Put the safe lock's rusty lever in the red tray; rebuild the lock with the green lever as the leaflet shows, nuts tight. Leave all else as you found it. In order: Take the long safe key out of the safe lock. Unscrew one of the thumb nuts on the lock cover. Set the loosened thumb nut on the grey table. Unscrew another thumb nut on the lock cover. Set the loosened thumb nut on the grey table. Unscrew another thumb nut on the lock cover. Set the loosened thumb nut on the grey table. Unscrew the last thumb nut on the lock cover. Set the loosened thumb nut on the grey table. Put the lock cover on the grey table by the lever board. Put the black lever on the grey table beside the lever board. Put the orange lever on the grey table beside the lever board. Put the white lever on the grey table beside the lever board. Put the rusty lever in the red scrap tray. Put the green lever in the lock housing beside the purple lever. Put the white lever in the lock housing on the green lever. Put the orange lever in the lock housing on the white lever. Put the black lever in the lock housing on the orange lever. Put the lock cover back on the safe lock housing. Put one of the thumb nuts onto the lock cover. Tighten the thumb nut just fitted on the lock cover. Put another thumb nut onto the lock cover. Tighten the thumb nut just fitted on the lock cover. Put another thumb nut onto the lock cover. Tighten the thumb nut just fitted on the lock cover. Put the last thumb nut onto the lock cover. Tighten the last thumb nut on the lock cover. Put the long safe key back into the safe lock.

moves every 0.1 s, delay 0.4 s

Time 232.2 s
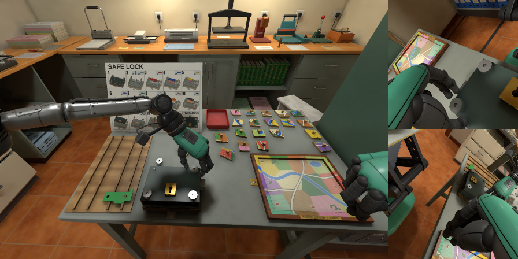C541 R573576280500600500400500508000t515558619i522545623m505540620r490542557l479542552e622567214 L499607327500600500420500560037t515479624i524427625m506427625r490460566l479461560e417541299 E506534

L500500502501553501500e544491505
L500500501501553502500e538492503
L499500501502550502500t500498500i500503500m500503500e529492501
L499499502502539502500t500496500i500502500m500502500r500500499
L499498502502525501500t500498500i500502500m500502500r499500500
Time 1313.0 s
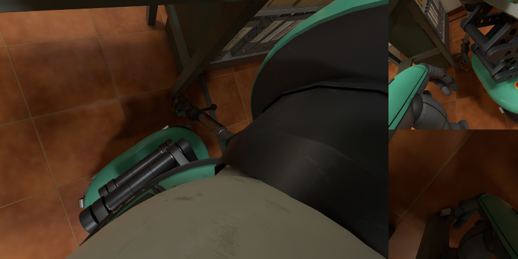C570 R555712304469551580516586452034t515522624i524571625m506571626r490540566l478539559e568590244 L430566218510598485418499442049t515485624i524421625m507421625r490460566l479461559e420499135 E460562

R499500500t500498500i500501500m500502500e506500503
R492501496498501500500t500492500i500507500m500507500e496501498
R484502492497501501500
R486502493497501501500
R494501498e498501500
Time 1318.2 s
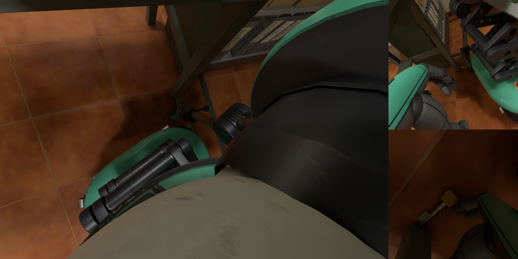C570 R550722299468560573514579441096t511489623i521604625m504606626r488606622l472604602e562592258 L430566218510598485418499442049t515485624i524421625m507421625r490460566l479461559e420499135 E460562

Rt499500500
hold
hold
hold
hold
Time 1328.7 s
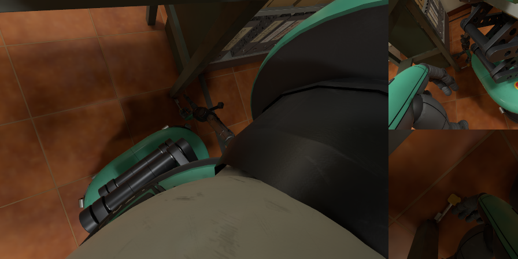C570 R560709299458559569525581447084t515497625i521596626m504596625r488597622l473596606e571587237 L430566218510598485418499442049t515485624i524421625m507421625r490460566l479461559e420499135 E460562

R501514497494499497500
R501514498495499498500t500497499i500503499m500503500r500503500l499504498
R501512498496499498500
R501508499497500498500
R500505499498500499500
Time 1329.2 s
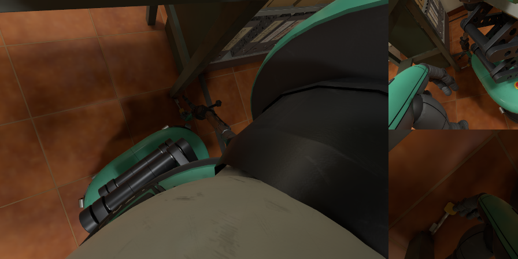C570 R562716297459567562529574440096t515490624i521603625m504604626r487605622l473601604e568590246 L430566218510598485418499442049t515485624i524421625m507421625r490460566l479461559e420499135 E460562

R500504501498500499500
R500504501
R500504502
R500504501499500500500
R499504501499500499500
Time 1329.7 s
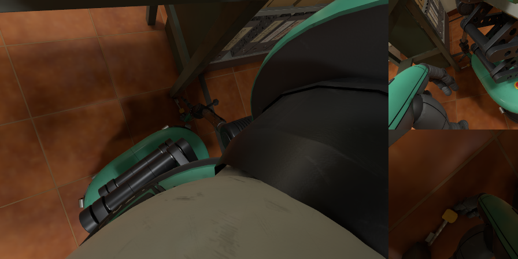C570 R562721296460571558532570436096t515488623i521606624m504606626r487607622l472604602e566591253 L430566218510598485418499442049t515485624i524421625m507421625r490460566l479461559e420499135 E460562

R500504500499500499500
hold
hold
hold
hold
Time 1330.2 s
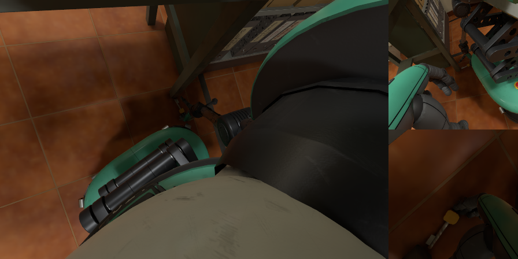C570 R561723297461573557533568435096t515488623i521606624m504606626r487607622l472605602e563592259 L430566218510598485418499442049t515485624i524421625m507421625r490460566l479461559e420499135 E460562

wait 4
R499500501
R498500502
R499500504
R499500503
R499500503499501500500
R498500503
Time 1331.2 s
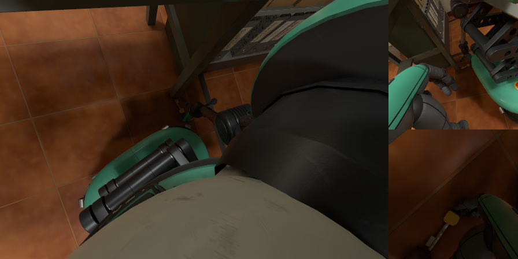C570 R561724297461573556533568435096t515488623i521606624m504606626r487607622l472605602e563592260 L430566218510598485418499442049t515485624i524421625m507421625r490460566l479461559e420499135 E460562

R498500504
R497500504
R496499505
R496499506
R496499506502500501500
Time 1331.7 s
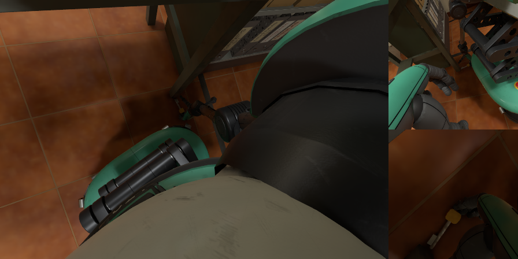C570 R561724298462574556533567433096t515488623i521606624m504606626r487607622l472605602e562592262 L430566218510598485418500442049t515485624i524421625m507421625r490460566l479461559e420499135 E460562

R495499506i500497501
hold
Ri501495502
hold
Ri502494502
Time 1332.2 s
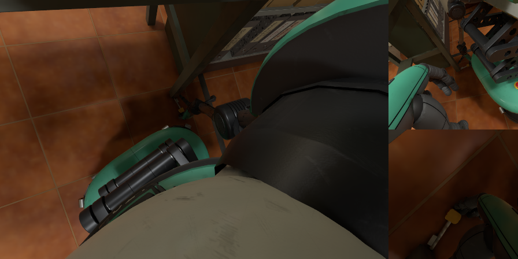C570 R561724299463575555533566432096t515488623i520608623m504606626r487607622l472605602e561592264 L430566218510598485418500442049t515485624i524421625m507421625r490460566l479461559e420499135 E460562

hold
Ri502494502
R495497505504499503500i502493502
hold
R497497502503499502500i501497501
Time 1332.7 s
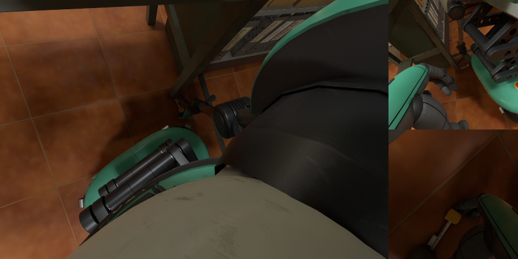C570 R561724300464576554534565432096t515487623i520608623m504606626r487607622l472605602e561592264 L430566218510598485418500442049t515485624i524421625m507421625r490460566l479461559e420499135 E460562

hold
Ri499497501
Rm501499500
Ri499495501
Ri499495501
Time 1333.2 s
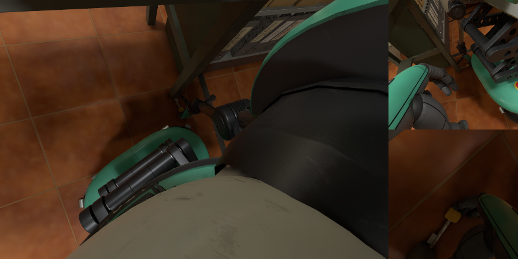C570 R560724300462574555533567433096t515487623i522605624m504607625r487607622l472605602e562592262 L430566218510598485418499442049t515485624i524421625m507421625r490460566l479461559e420498135 E460562

Ri499494501
Ri499494502
Ri499493502m500498500
Ri499493502
Ri499494501
hold
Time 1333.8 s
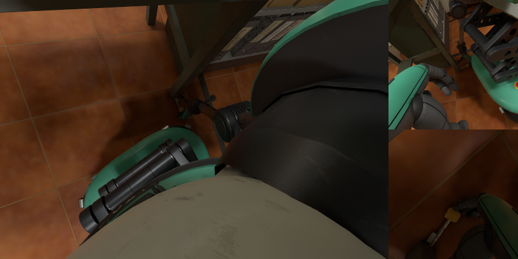C570 R560723300462574556533567434096t515487623i521602625m504607625r487607622l472605602e562592261 L430566218510598485418499442049t515485624i524421625m507421625r490460566l479461559e420499135 E460562

hold
Rm500500501
Ri500494501
hold
Rm500500499
Ri500493502
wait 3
Ri500494501
Ri500495501
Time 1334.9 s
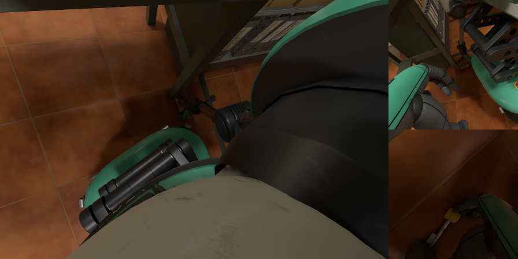C570 R560723300462574556533567434096t515488623i520598626m504606625r487607622l472605602e562592261 L430566218510598485418499442049t515485624i524421625m507421625r490460566l479461559e420499135 E460562

hold
R498499503i500496500
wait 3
Ri501494502
hold
R499499501i500493502
R500498500
R501496499i500494501
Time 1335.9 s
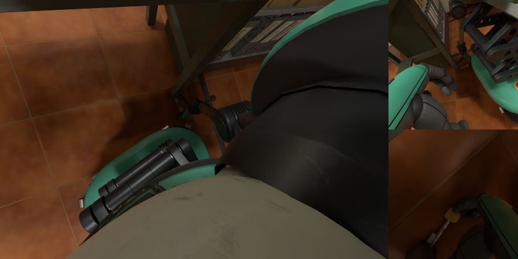C570 R560723300462574556533567434096t515488623i521599626m504606625r487607622l472605602e562592262 L430566218510598485418499442049t515485624i524421625m507421625r490460566l479461559e420499135 E460562

R501496498
R501496498i500496500
R501496498i500498500
R501497498
R502499497i500509498
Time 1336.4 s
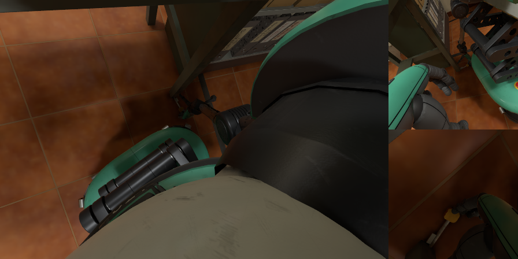C570 R560722299461573556533568434096t515488623i521596627m504606625r487607622l472605602e564592258 L430566218510598485418499442049t515485624i524421625m507421625r490460566l479461559e420499135 E460562

R502501498i500511498
R501503498i500510498
R501504499
R501505500
R500504501
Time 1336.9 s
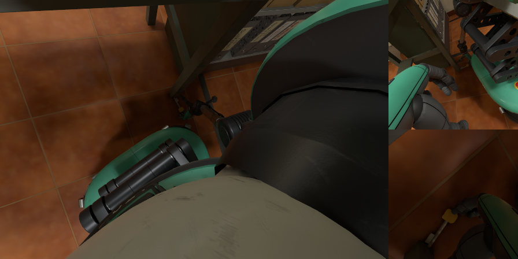C570 R561722298461573556533568434096t515488623i521601625m504606625r487607622l472605602e565592256 L430566218510598485418499442049t515485624i524421625m507421625r490460566l479461559e420499135 E460562

hold
hold
hold
R499500500
R499500502
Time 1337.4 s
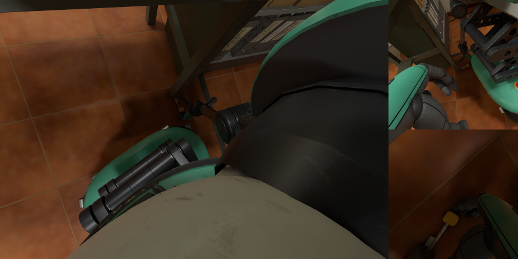C570 R561724298461573556533568435096t515488623i521606624m504606625r487607622l472605602e563592261 L430566218510598485418499442049t515485624i524421625m507421625r490460566l479461559e420499135 E460562

R499500502
R499500503
R499500503
R498500504
hold
R499500502
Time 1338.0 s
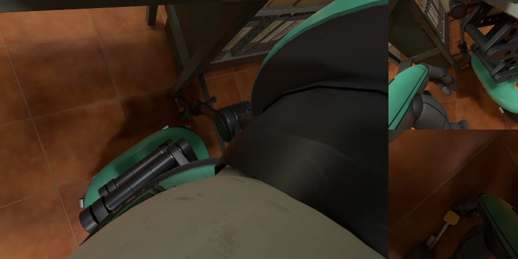C570 R561724299461573556533568434096t515488623i521606624m504606625r487607622l472605602e562592262 L430566218510598485418499442049t515485624i524421625m507421625r490460566l479461559e420499135 E460562

R499500503m500500501
R499500503
hold
hold
R498499503502500501500i501500500
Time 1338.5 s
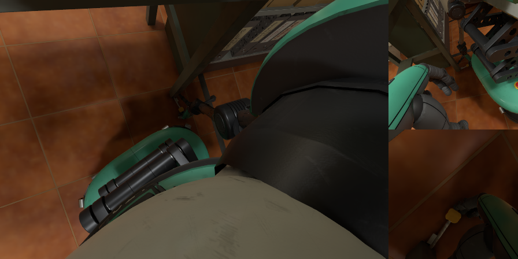C570 R560724300461573556533568434096t515488623i521606624m504607625r487607622l472605602e561592264 L430566218510598485418499442049t515485624i524421625m507421625r490460566l479461559e420499135 E460562

R498498503503500501500
R498497503504500502500
R499496502504500502500
R499495502505500503500
R499494501506500503500
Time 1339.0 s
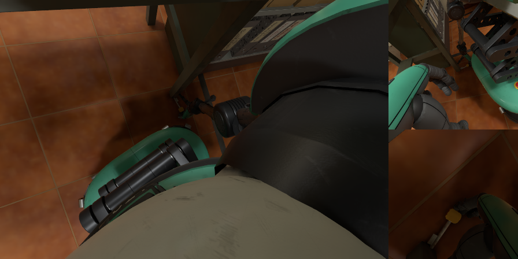C570 R560724300461573556533568434096t515488623i521606624m504607625r487607622l472605602e561592264 L430566218510598485418500442049t515485624i524421625m507421625r490460566l479461559e420499135 E460562

R499493500506500503500m500497500
R499492500505500503500m500496501
R500491501505500503500i500498501m500495501
R500491501505500503500e510497484
R499490501506500503500i500498501e509497485
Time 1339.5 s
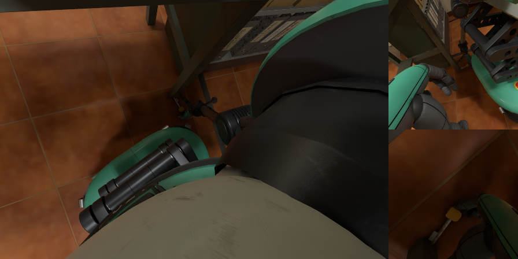C570 R560722300459568561530573439096t515488623i521607624m504609625r487607622l472605602e564592257 L430566218510598485418499442049t515485624i524421625m507421625r490460566l479461559e420499135 E460562

R499490501506500503500m500495501e507497485
R498490501505500503500
R498490502505500503500i500498501
R497490502505500503500
R498490503505500503500m500494501
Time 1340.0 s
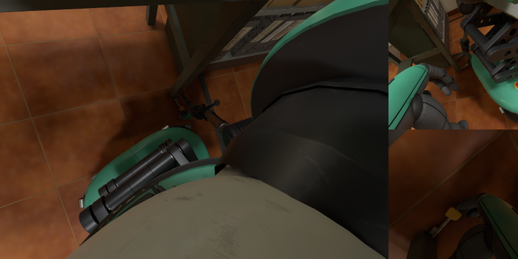C570 R561717299456561566527579445096t515488623i521606624m504608625r487607622l472605602e568590249 L430566218510598485418499442049t515485624i524421625m507421625r490460566l479461559e420499135 E460562

R498491504505500502500
R497491505504500502500
R497492505504500502500i500501500m500494501
R497492505
R496494505503501502500
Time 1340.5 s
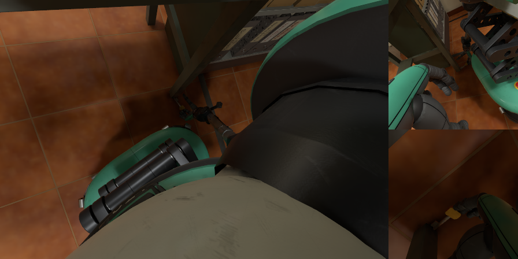C570 R561713299454555569524583450096t515488623i521604625m504607625r487607622l472605602e570589243 L430566218510598485418499442049t515485624i524421625m507421625r490460566l479461559e420499135 E460562

R496495504
hold
R497498504502500501500
hold
Rm501496502
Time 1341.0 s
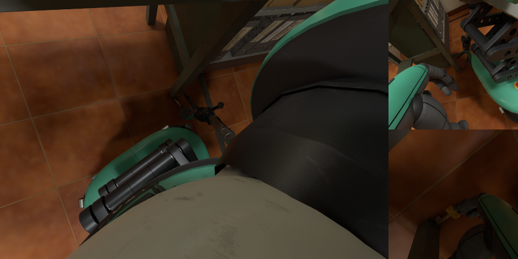C570 R561710300453553571522585452096t515488623i521604625m504606625r487607622l472605602e571588240 L430566218510598485418499442049t515485624i524421625m507421625r490460566l479461559e420499135 E460562

R497498504
R497497504
R496497504502502502500
R496496504502503502500
R495496505502504502500
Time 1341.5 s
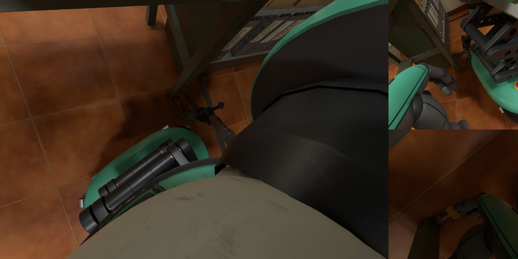C570 R561710300453552571522585452096t515488623i521604625m504606625r487607622l472605602e571588240 L430566218510598485418499442049t515485624i524421625m507421625r490460566l479461559e420499135 E460562

R495495505502504503500
R495494506502505503500m500496501
R495494506503505503500
R495495506503505503500e500499498
R495495506503506503500e503499499
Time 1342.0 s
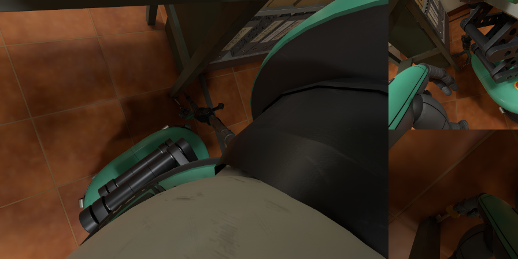C570 R560709300455551573518585451096t515488623i521604625m504606626r487607622l472605602e571588239 L430566218510598485418499442049t515485624i524421625m507421625r490460566l479461559e420499135 E460562

R495494507503506503500m500498501e503499498
R495494507503505503500m500499501
R495495507502505503500m500500501
R495496507502505503500m500502500
R495496507503504503500m500503500
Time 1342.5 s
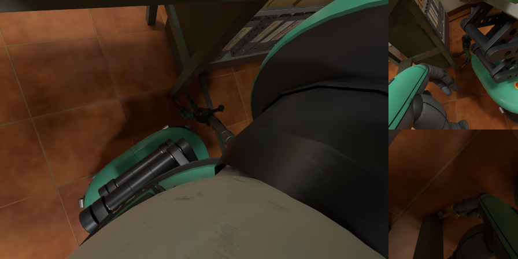C570 R560707301460549578510587451096t515488623i521604625m504603626r487607622l472605602e573587237 L430566218510598485418500442049t515485624i524421625m507421625r490460566l479461559e420499135 E460562

R495496507503504503500m500504500
R495497506m500505500
R495498505502502501500m500506500
R496498505m500507500
Rm500507500
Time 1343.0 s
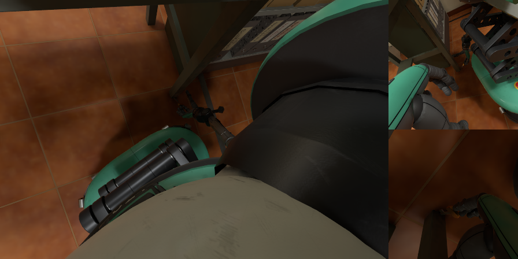C570 R559705302464547581503587451096t515488623i521604625m504602625r487607622l472605602e572586236 L430566218510598485418500442049t515485624i524421625m507421625r490460566l479461559e420499135 E460562

Rm500507500
Rm500507500
hold
Rm500504501
hold
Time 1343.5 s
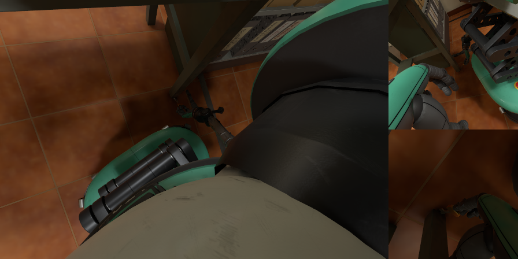C570 R559705302465547581503587451096t515488623i521604625m504606625r487607622l472605602e572586235 L430566218510598485418500442049t515485624i524421625m507421625r490460566l479461559e420499135 E460562

Rm500498502
Rm501496502
Rm501493502
R496497507504502501500m501492502
R496497507504505501500m500492502
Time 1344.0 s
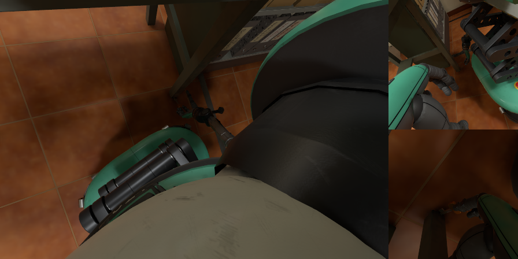C570 R559705301465548581503587450096t515488623i521604625m504614624r487607622l472605602e572586235 L430566218510598485418500442049t515485624i524421625m507421625r490460566l479461559e420498135 E460562

R496497506504508501500m500494502
R497496506504509502500m500497502e497500498
R497496505503510503500e501499499
R499497505503509504500m500504500
R499497504503507505500m500507500
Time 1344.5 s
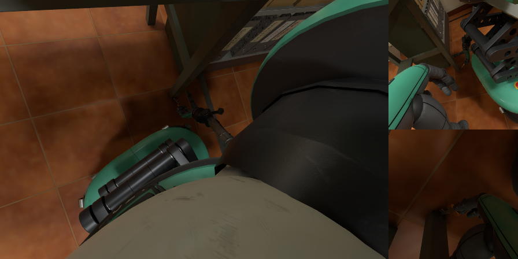C570 R560705302470547583500587451096t515488623i521604625m504603626r487607622l472605602e571586234 L430566218510598485418500442049t515485624i524421625m507421625r490460566l479461559e420499135 E460562

R499497504502506505500m499509499
R499498505502504505500m499510499e498501501
R500499506502503506500m499511499e499502504
R500499506502501506500m499511499
R499499507502500505500m499513498
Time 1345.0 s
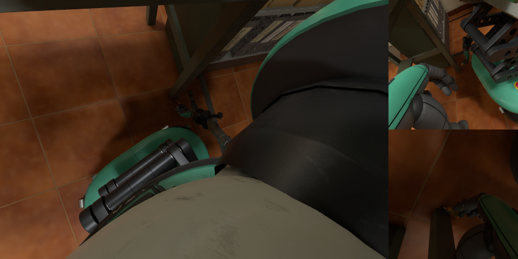C570 R560704303478543588487588454096t515487623i521604625m505600627r487607622l472605602e571586234 L430566218510598485418500442049t515485624i524421625m507421625r490460566l479461559e420499135 E460562

R498499506502499504500m500514498
R498500507502499504500m500514498
R498500507503499503500m501514498
Rm501515497
R498500506502500500500
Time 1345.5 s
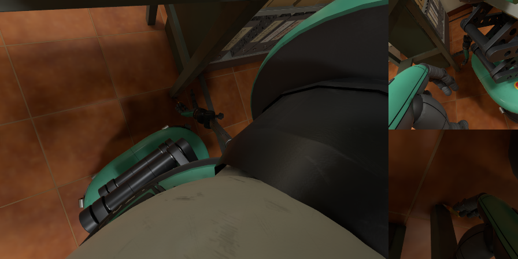C570 R561703304476540588479587455096t515488623i521604625m503602626r487607622l472605602e572586235 L430566218510598485418500442049t515485624i524421625m507421625r490460566l479461559e420499135 E460562

Ri500502499m502516497
Ri500502499m502516498
Rm502516498
Ri500504498m503517497
hold
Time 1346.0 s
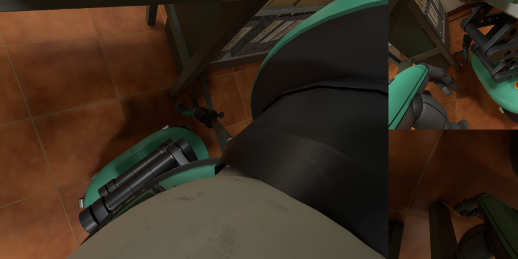C570 R561703304473540588477586454096t515488623i521604625m503604625r487607622l472605602e572587236 L430566218510598485418500442049t515485624i524421625m507421625r490460566l479461559e420499135 E460562

R497501506t500502501i500501500m502507500r500498500l500498501
R497502506t500505501i500499500m501500500
R496503506t500513504i500495502m501496501r500495500l500497502
R496503504503501499500t501527504i500486502m500492500
R497503502t500501500i500498500m500501500r500498500l500501500
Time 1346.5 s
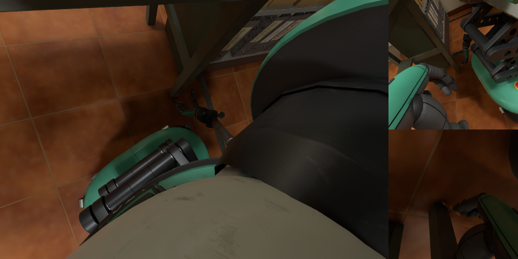C570 R561703304473540587477586454096t515488623i521603625m504605625r487606622l472604603e572587236 L430566218510598485418500442049t515485624i524421625m507421625r490460566l479461559e420499135 E460562

R498502501502501499500t500494499m500503500r500497500l500497501
R499502499t500498499i500500499m501500500r500494500l501495502
R498503499500500498500t500517501i500491501m500497500r500495500
R498503499t501531499i500484501m500493499r500495500l500498501
R498502499t502540493i500478500m500490499
